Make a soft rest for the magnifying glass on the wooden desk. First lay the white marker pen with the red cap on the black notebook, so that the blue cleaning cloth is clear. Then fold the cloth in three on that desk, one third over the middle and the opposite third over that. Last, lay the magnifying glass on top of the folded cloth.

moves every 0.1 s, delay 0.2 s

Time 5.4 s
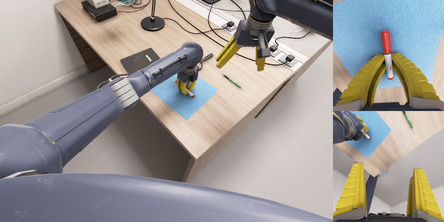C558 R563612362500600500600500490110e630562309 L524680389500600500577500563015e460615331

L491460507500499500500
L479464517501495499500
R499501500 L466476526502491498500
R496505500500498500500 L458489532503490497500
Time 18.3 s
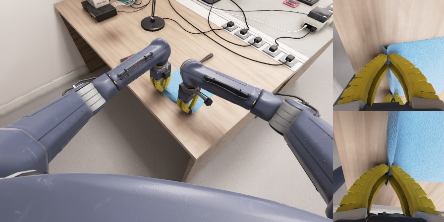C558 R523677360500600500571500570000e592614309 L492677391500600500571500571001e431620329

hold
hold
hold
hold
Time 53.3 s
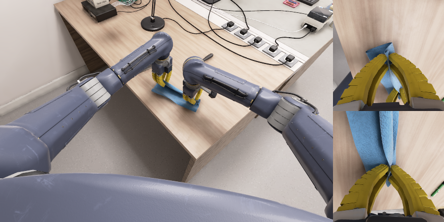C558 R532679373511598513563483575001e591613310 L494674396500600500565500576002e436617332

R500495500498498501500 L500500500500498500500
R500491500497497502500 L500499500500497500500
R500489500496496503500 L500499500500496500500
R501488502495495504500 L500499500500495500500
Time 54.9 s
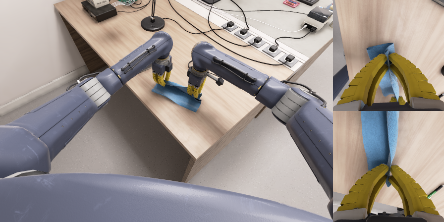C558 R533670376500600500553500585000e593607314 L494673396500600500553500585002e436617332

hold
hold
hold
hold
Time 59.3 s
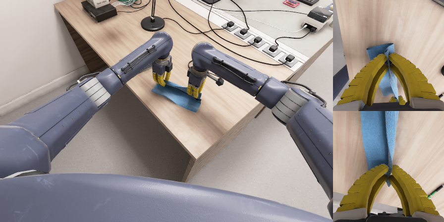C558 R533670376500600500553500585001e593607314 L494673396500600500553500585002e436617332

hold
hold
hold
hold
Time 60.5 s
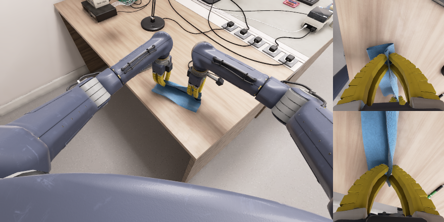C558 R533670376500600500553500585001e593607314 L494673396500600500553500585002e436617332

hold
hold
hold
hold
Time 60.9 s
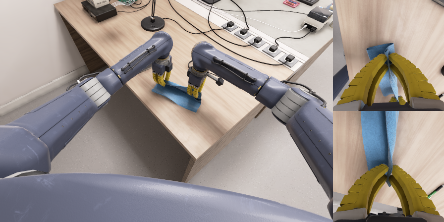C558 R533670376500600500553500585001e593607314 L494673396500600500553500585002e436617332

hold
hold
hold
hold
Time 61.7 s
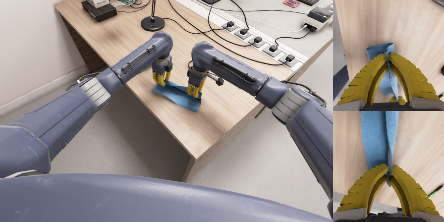C558 R533670376500600500553500585001e593607314 L494673396500600500553500585002e436617332

hold
hold
hold
hold
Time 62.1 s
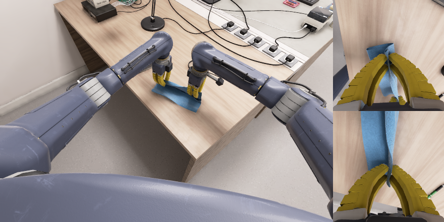C558 R533670376500600500553500585001e593607314 L494673396500600500553500585002e436617332

hold
hold
hold
hold
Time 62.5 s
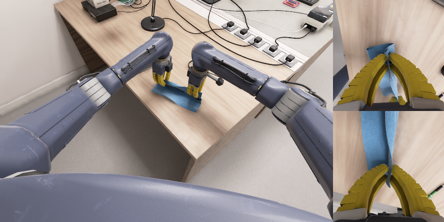C558 R533670376500600500553500585001e593607314 L494673396500600500553500585002e436617332

hold
hold
hold
hold
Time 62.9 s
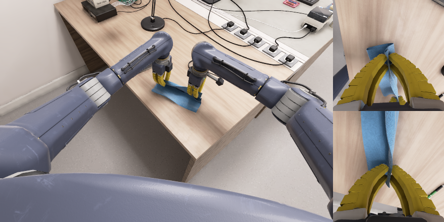C558 R533670376500600500553500585001e593607314 L494673396500600500553500585002e436617332

hold
hold
hold
hold
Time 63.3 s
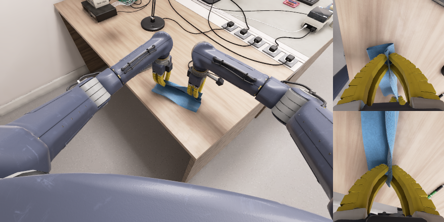C558 R533670376500600500553500585001e593607314 L494673396500600500553500585002e436617332

hold
hold
hold
hold
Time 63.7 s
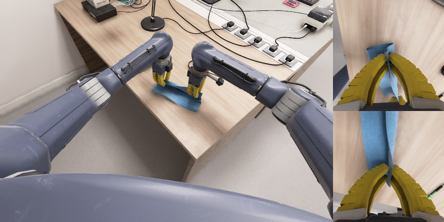C558 R533670376500600500553500585001e593607314 L494673396500600500553500585002e436617332

hold
hold
hold
R500505499
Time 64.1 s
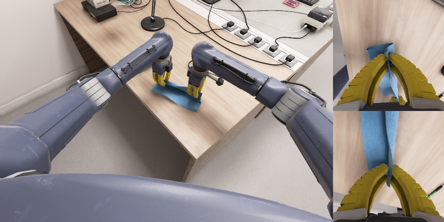C558 R533670376500600500553500585001e593607314 L494673396500600500553500585002e436617332

R500510499 L500501500
R500512500 L500502500
R501511502 L500502500
R502510504 L500502500
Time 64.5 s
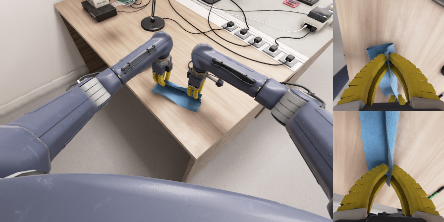C558 R533672376500600500553500585001e593608313 L494673396500600500553500585002e436617332

R503510506 L500502500
R504508507 L500502500
R504507507
R503505506 L500501500
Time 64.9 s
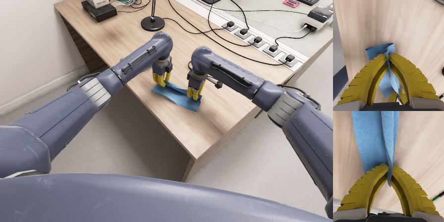C558 R534677377500600500553500585001e591610313 L494674396500600500553500585002e436617332

R502504504 L500501500
L500501500
hold
hold
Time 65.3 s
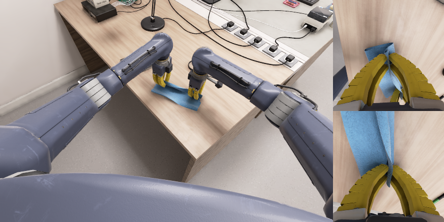C558 R535679380500600500553500585001e589610313 L494675396500600500553500585002e436617332

hold
hold
hold
hold
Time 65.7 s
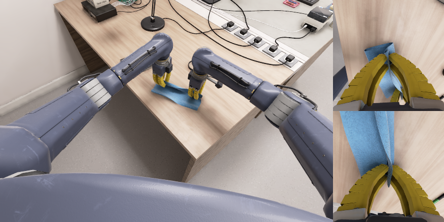C558 R535679380500600500553500585001e589610313 L494675396500600500553500585002e437617332

hold
hold
hold
hold
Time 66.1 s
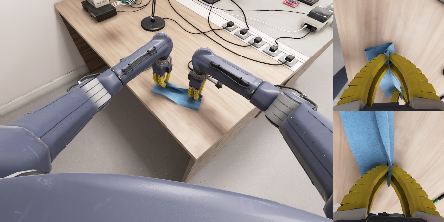C558 R535679380500600500553500585001e589610313 L494675396500600500553500585002e437617332

hold
hold
hold
hold
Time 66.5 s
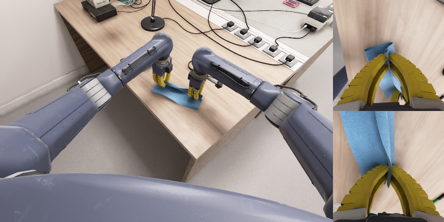C558 R535679380500600500553500585001e589610313 L494675396500600500553500585002e437617332

hold
hold
hold
hold
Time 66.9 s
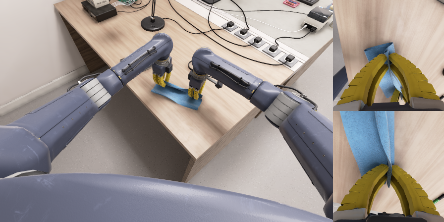C558 R535679380500600500553500585001e589610313 L494675396500600500553500585002e437617332

hold
hold
hold
hold
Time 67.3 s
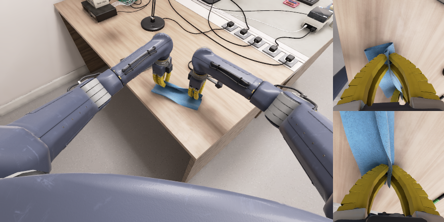C558 R535679380500600500553500585001e589610313 L494675396500600500553500585002e437617332

hold
hold
hold
hold
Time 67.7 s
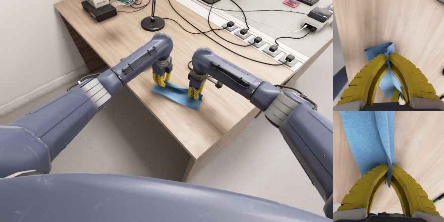C558 R535679380500600500553500585001e589610313 L494675396500600500553500585002e437617332

hold
hold
hold
hold
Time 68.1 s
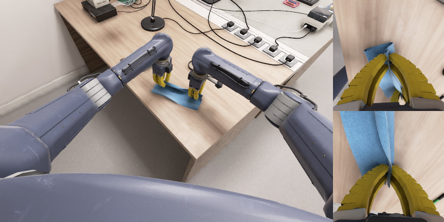C558 R535679380500600500553500585001e589610313 L494675396500600500553500585002e437617332

hold
hold
hold
hold
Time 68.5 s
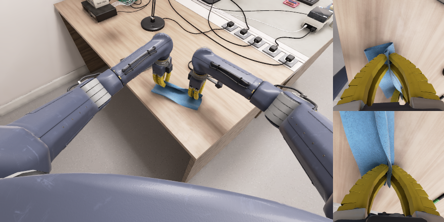C558 R535679380500600500553500585001e589610313 L494675396500600500553500585002e437617332

hold
hold
hold
hold
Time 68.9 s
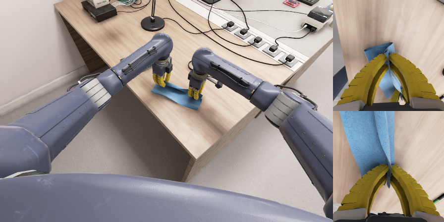C558 R535679380500600500553500585001e589610313 L494675396500600500553500585002e437617332

hold
hold
hold
hold
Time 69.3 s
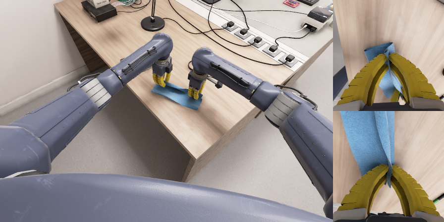C558 R535679380500600500553500585001e589610313 L494675396500600500553500585002e437617332

hold
hold
hold
hold
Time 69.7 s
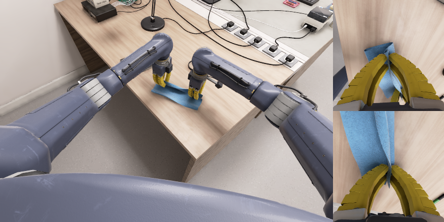C558 R535679380500600500553500585001e589610313 L494675396500600500553500585002e437617332

hold
hold
hold
hold
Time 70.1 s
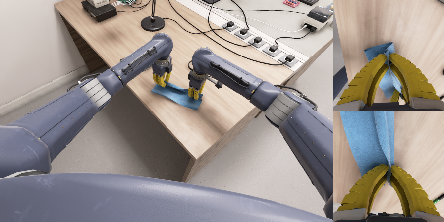C558 R535679380500600500553500585001e589610313 L494675396500600500553500585002e437617332

hold
hold
hold
hold
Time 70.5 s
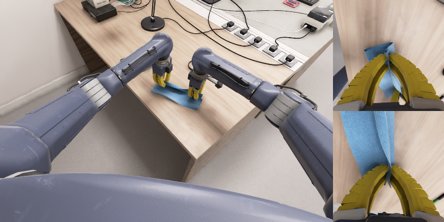C558 R535679380500600500553500585001e589610313 L494675396500600500553500585002e437617332

hold
hold
hold
hold
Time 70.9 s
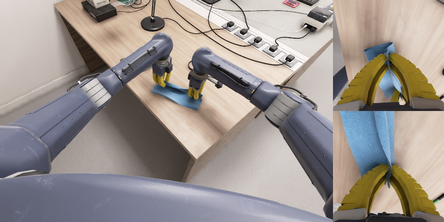C558 R535679380500600500553500585001e589610313 L494675396500600500553500585002e437617332

hold
hold
hold
hold
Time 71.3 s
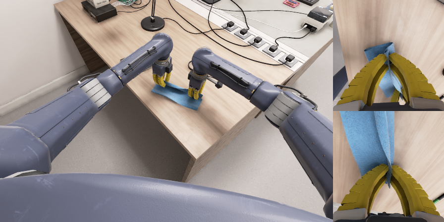C558 R535679380500600500553500585001e589610313 L494675396500600500553500585002e437617332

hold
hold
hold
hold
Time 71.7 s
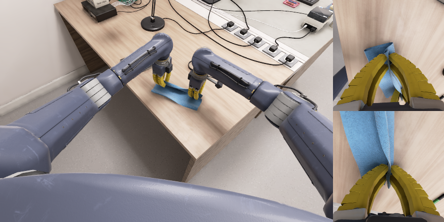C558 R535679380500600500553500585001e589610313 L494675396500600500553500585002e437617332

hold
hold
hold
hold
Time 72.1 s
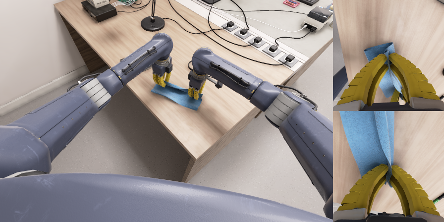C558 R535679380500600500553500585001e589610313 L494675396500600500553500585002e437617332

hold
hold
hold
hold
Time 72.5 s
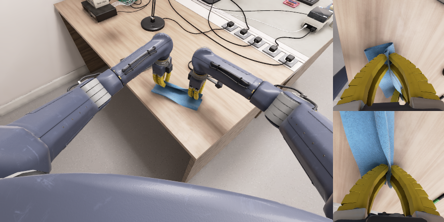C558 R535679380500600500553500585001e589610313 L494675396500600500553500585002e437617332

hold
hold
hold
hold
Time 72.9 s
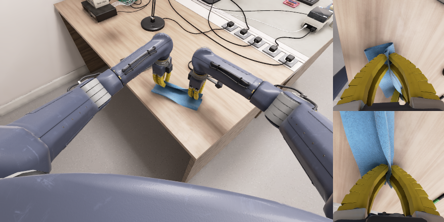C558 R535679380500600500553500585001e589610313 L494675396500600500553500585002e437617332

hold
R499500499 L499500499
R499499498 L499501498
R499499496 L498501497
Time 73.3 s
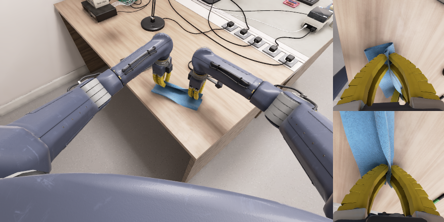C558 R535679380500600500553500585001e589610313 L494675396500600500553500585002e437617332

R498500495 L498502497
R498500495 L497502496
R498499496500500500530 L497502496500500500528
R498498496 L497501495
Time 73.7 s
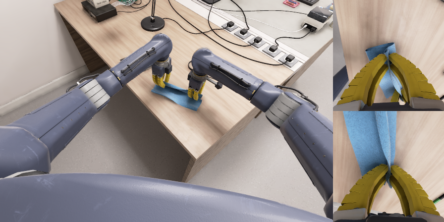C558 R534679378500600500553500585001e590611313 L493675395500600500553500585002e435618331

R498497495500500500540 L496501494500500500538
R497496494 L496500493
R496496492499500500533 L496500492499500500528
R494496490 L494500490
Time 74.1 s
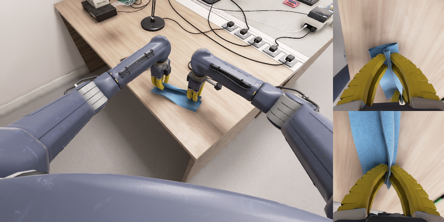C558 R533678376500600501553500585009e591611312 L492676393500600500553500585013e433620330

R493495488 L492500488
R493492489500500500500 L493496489500500500500
R495490492 L496493491
R497493496 L498495496
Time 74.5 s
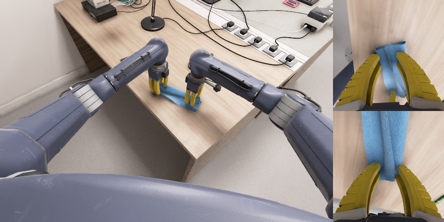C558 R531676372500600500553500585042e592611312 L489676389500600500553500585042e428621328

hold
hold
hold
hold
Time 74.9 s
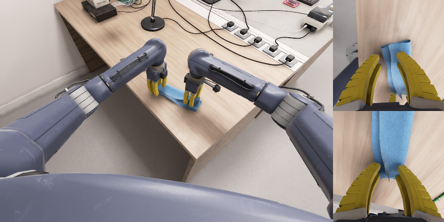C558 R530674370500600500553500585042e593610312 L488674387500600500553500585042e426621327

hold
hold
R501497504501496498503 L496495503
R502492509502491496511 L492490507500500500505
R502485515503483494500 L484482514
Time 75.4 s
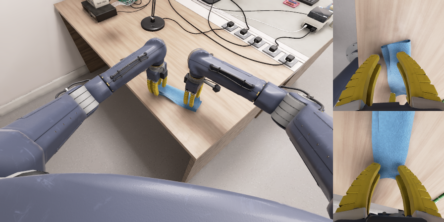C558 R530674370500600500552500585042e593610312 L488674387500600500553500585042e426621327

R503480521504476491517e489487512 L476476518500500500507
R504477526505472489500 L468471519
R505476528506471488510 L464470516
R505479529506470488500 L460470511
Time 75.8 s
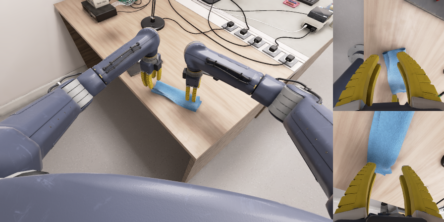C558 R531667377510599507526491596064e590606316 L480665393500600500553500585049e422617330

R505483529506470488509 L458473506
R505488530506470488500 L459475504e470486498
R505491531507469488505 L463477503e474488497
R504497531506469488500 L473484502
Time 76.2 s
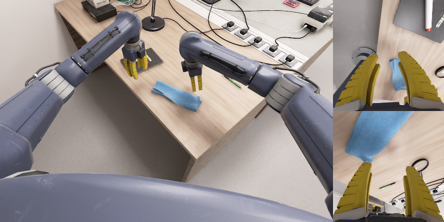C558 R533658390521595522479482596083e586600320 L462653397500600500553500585050e409609332

R505501532506470488504 L483491501
R505505533507470489500 L492496501
R505508533507469489505
R505511533507469489500
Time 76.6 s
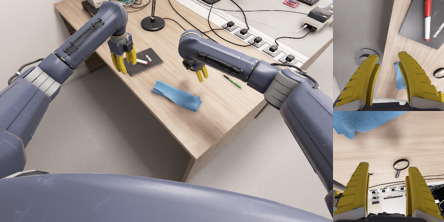C558 R535657404523589540436483575092e585597322 L452646398500600500553500585050e400605331

R505513533507469489504
R505513532506470489500
R504511529506473490500
R502508522505480493500
